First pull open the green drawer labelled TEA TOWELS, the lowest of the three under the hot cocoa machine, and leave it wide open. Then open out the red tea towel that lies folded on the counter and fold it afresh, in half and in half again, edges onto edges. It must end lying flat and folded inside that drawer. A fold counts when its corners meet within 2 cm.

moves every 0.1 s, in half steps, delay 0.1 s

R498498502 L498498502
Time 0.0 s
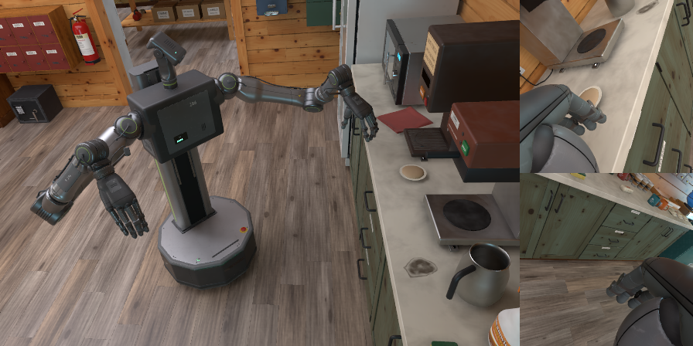C539 R376715471500600500563500422114t518487647i525624648m505625649r485625645l467623622e295716496 L578733598500600500437500577114t518513647i525376648m505376649r485375645l467377622e541735679

Lm500502500
Li498500500m500523498r500513501l500503501
Li495500500m500552482r500549492l502526508
Li494500499m502563454r502569465l507563495
Lm503545450r503558437l509571462
Li498499500m502519465r503527449l506545446
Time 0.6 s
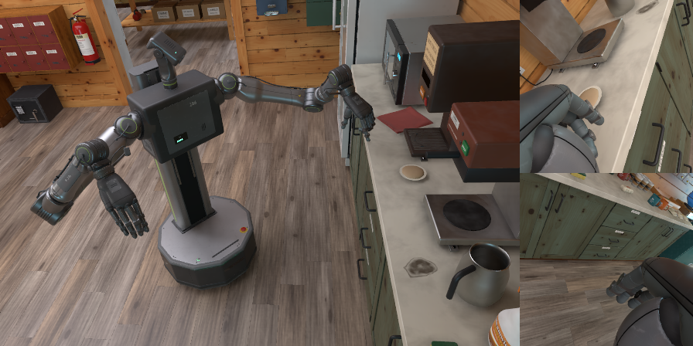C539 R376715471500600500563500423114t518487647i525624648m505625649r485625645l467623622e295716496 L578733598500600500437500577085t518513647i519376648m507444607r487448608l473442616e541735679

Ll501512458
Li499500500m500501492l500500484
Li499503501r500499495l500499493
L484506499500502498500t500497501i500509502m500500496l501499496
L462518495503504495500t500493501i500512501
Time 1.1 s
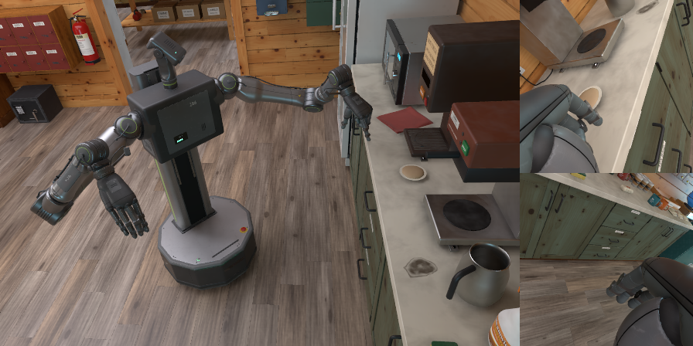C539 R376715471500600500563500423114t518487647i525624648m505625649r485625645l467623622e295716496 L578734598500600500437500577080t518512647i518379649m507448589r488452580l474454572e541735679

L425538490505506493500t500490501i500513501
L389556487508510488500t500489500i500510500
L357574485505512485500t500490500i500510500
L331584490501512484500t500490500i500510500
L319592492493510483500t500490500i500511500
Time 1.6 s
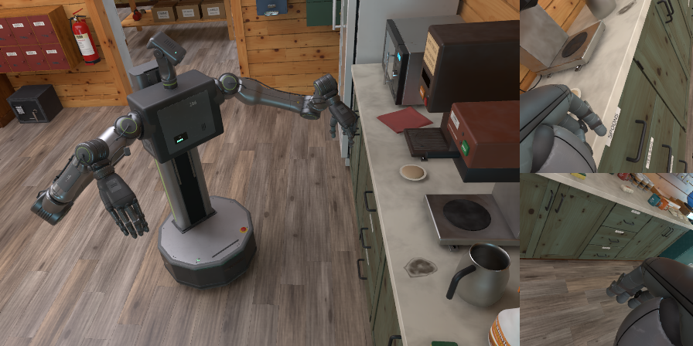C539 R376715471500600500563500423114t518487647i525624648m505625649r485625645l467623622e295716496 L558744595508600503442502581054t518496648i518399649m507448588r488452579l475454571e536749676

L324594493481506485500t500489500i500511500
L331594492471502487500t500490500i500504500
L360594484459496489500t500490500i500504500
L399594472449486491500t500499500i500505500
L443598466444478492500t500492499i501515498m500500497r500500497l500499498
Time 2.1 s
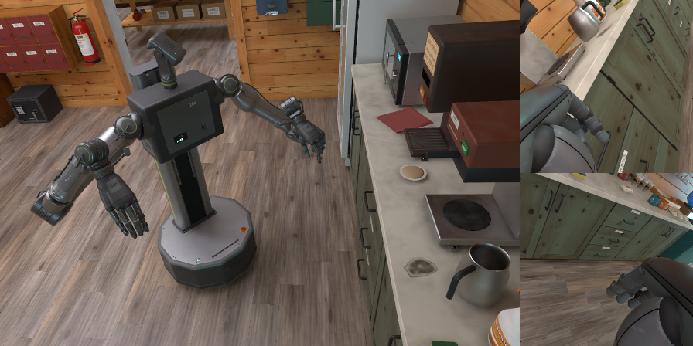C539 R376715471500600500563500423114t518487647i525624648m505625649r485625645l467623622e295717496 L530761592518598487444521580035t518482648i518408649m507449588r488452579l475454571e521775673

L496606468449470487500t500499500i500501500m500499500r500500499l500499500
L542618474457464480500i500498500m500500501r500500501l500500501
L575634479468462471500t500499500i499493500
L591654487479464465500r500500501
L596672492491468461500
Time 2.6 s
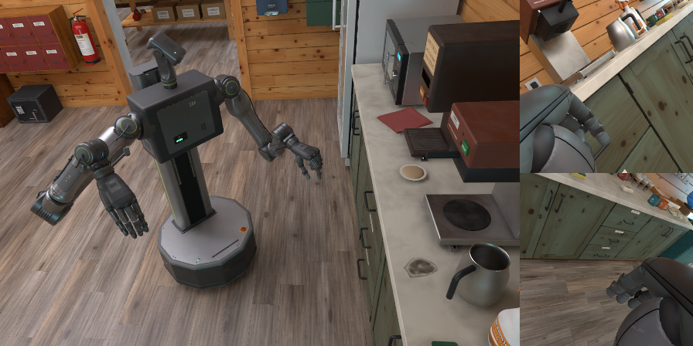C539 R375715471500600500563500423114t518487647i525624648m505625649r485625645l467623622e295717496 L536784584535586464433550555031t518479648i518410649m507449588r488452579l474453571e476807678

L595684494497476462500
L590688489501484465500
L588678483499490474500
L593652476493494483500
L591616474489496494500
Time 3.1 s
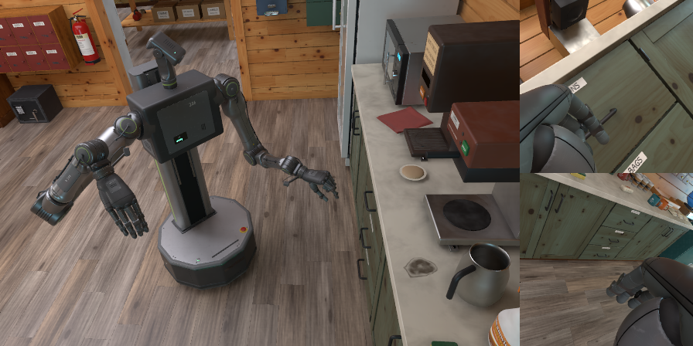C539 R375715471500600500563500423114t518487647i525624648m505625649r485625645l467623622e295717496 L554817581556576468438564546031t518478648i518410649m507449588r488452579l474453571e462812680

L583576478485496499500
L564544486488498502500
hold
L522506498
hold
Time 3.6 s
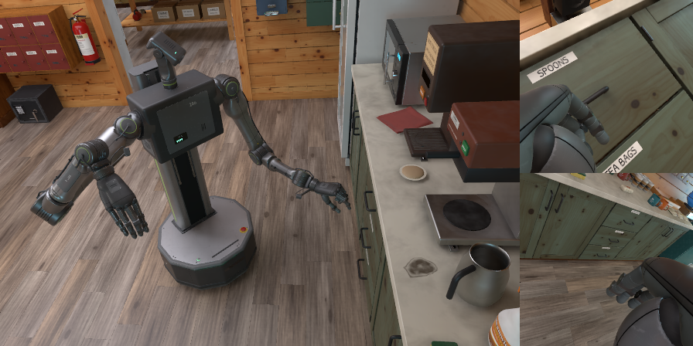C539 R376715471500600500563500423114t518487647i525624648m505625649r485625645l467623622e295717496 L566827578556574464438567541031t518478648i518410649m507449588r488452579l474453571e469810678

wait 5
L501498504
hold
hold
hold
R498504502 L500504502
R498512502e506518499 L500512502e502512498
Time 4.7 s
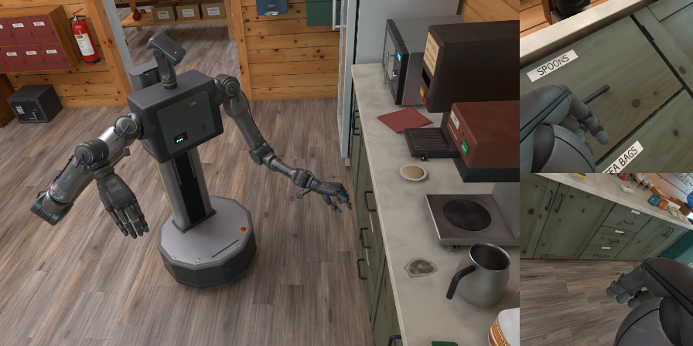C539 R376715471500600500563500423114t518487647i525624648m505625649r485625645l467623622e295717496 L566827578556574464438567541031t518478648i518410649m507449588r488452579l474453571e470810678

R498520502e506528499 L500520502e501524496
R501530504e507538497 L500530502e502534498
R501536504e507546497 L500538502e502542498
R501546504e507554497 L500546502e502548498
R501554504e506560499 L500556502e501554496
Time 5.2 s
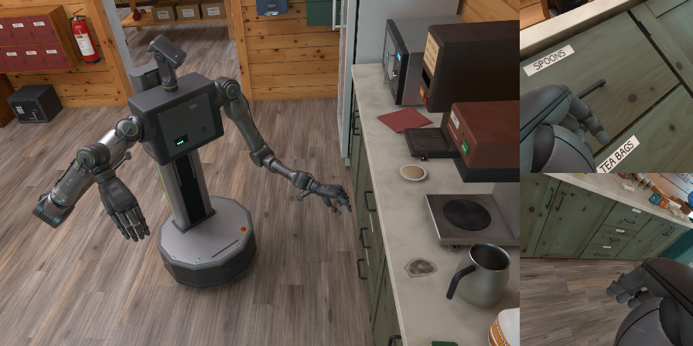C539 R375720471500600500563500423114t518487647i525624648m505625649r485625645l467623622e295723496 L566833578556574464438567541031t518478648i518410649m507449588r488452579l474453571e470816678

R500562502e502566500 L500564502e499556496
R500564502e500568500 L500566502e499556496
R498560502e502564500 L500562502e499556496
R499558504e504564499 L500560502e499558496
R499556504e506564499 L498556502e499558496
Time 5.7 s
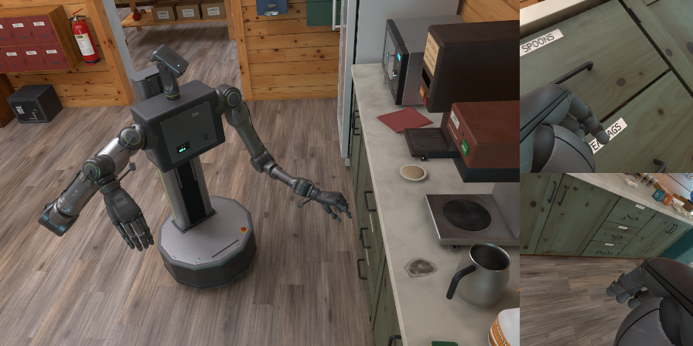C539 R376732471500600500563500423114t518487647i525624648m505625649r485625645l467623622e294734496 L566845578556574464438567541031t518478648i518410649m507449588r488452579l474453571e470826678

R501556504e506564499 L498556500e501558496
R500556502e506564499 L500556500e501558496
R500556502e506564499 L500558502e501558496
R498554502e506562499 L500556502e502558498
R498556502e506564499 L500558502e502558498
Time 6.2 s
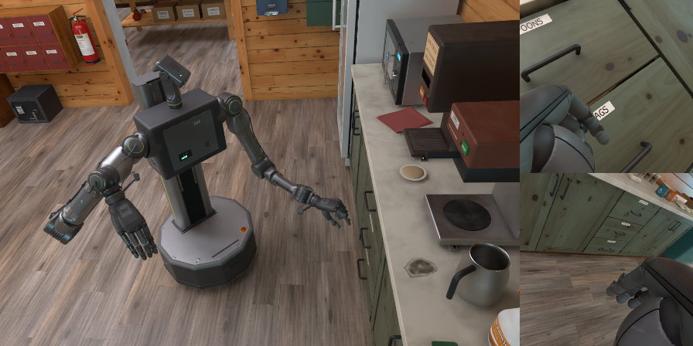C539 R376742471500600500563500423114t518487647i525624648m505625649r485625645l467623622e294743496 L566855578556574464438567541031t518478648i518410649m507449588r488452579l474453571e469835678

R499554504e506562499 L500556502e502558498
R501554504e506562497 L500554502e502558498
R501556504e506564499 L500556502e502558498
R500556502e506564499 L500556502e502558498
R500556502e506564499 L500558502e501558496
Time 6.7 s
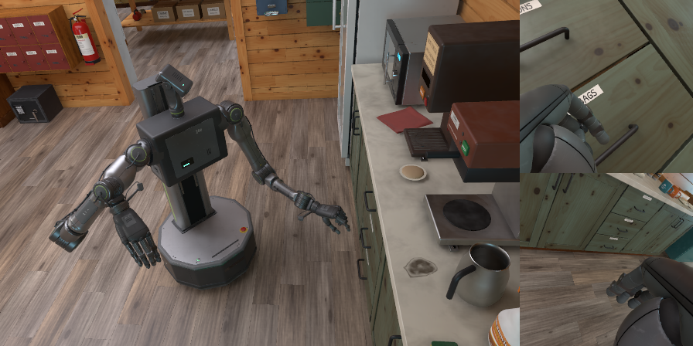C539 R375754471500600500563500423114t518487647i525624648m505625649r485625645l467623622e294757496 L566867578556574464438567541031t518478648i518410649m507449588r488452579l474453571e469849678

R500554502e506562499 L500556500e501558496
R500554502e506562499 L500554500e501558496
R498554502e506562499 L500554500e502558498
R498558502e504564499 L500558502e500560498
R498556502e506564499 L500558502e500560498
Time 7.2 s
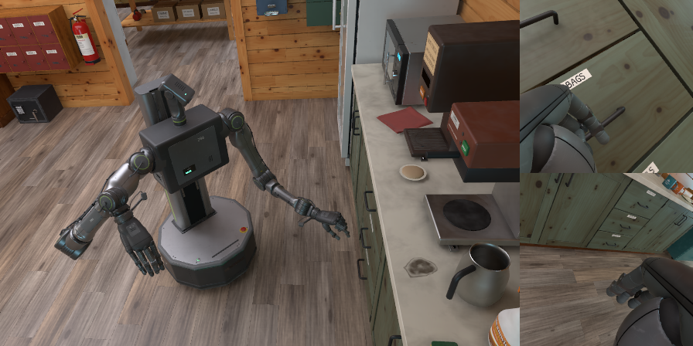C539 R375766471500600500563500423114t518487647i525624648m505625649r485625645l467623622e294768496 L566878578556574464438567541031t518478648i518410649m507449588r488452579l474453571e470860678

R501558504e504566499 L500560502e500560498
R501556504e506564499 L500558502e500560498
R501558504e506566499 L500560502e500560498
R500558502e506564499 L500558500e500560498
R500558502e504564499 L500560500e500560498
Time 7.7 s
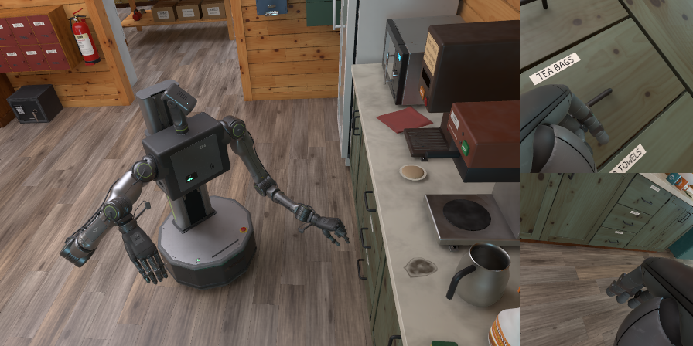C539 R375777471500600500563500423114t518487647i525624648m505625649r485625645l467623622e294779496 L566890578557574464438567541031t518478648i518410649m507449588r488452579l474453571e470871678

R500556502e506562499 L500556500e500558498
R500556502e504562499 L498556502e500558498
R498552502e506560499 L500552502e500556498
R498552502e506560499 L500554502e500558498
R498554502e504562499 L500556500e500558498
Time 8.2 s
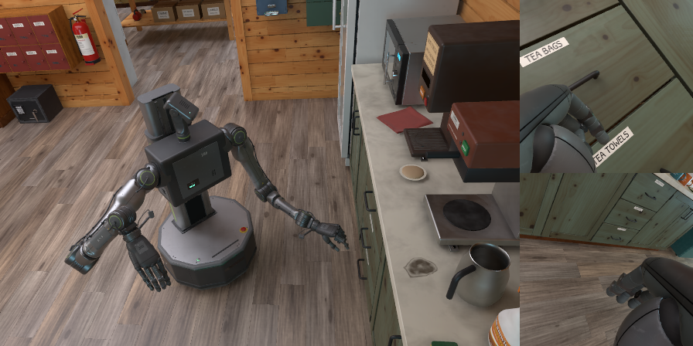C539 R375788471500600500563500423114t518487647i525624648m505625649r485625645l467623622e294790496 L566901578556574464438567541031t518478648i518410649m507449588r488452579l474453571e470882678

R500554502e506562499 L500556500e500558498
R500556502e504562499 L500558500e500558498
R500556502e506562499 L500556502e500558498
R500556502e504562499 L500558502e500558498
R500556502e504562499 L500556502e500558498
